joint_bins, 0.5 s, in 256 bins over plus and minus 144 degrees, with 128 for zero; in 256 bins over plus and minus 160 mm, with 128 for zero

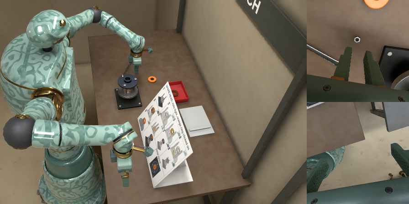R joints 12 129 -17 115 148 -82 33, 330 -465 319, 1 0 -100, 0 -100 0, 110. L joints 76 61 -90 102 105 -91 70, 440 330 81, -1 -1 -100, 1 -100 1, 22. Torso joints 391. Base. Camera 322 -1011 1290, 12 66 -74, 99 -12 5

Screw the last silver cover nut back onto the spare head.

128 128 128 128 128 128 128 255 126 127 128 126 126 130 128 51 128 128 128 128
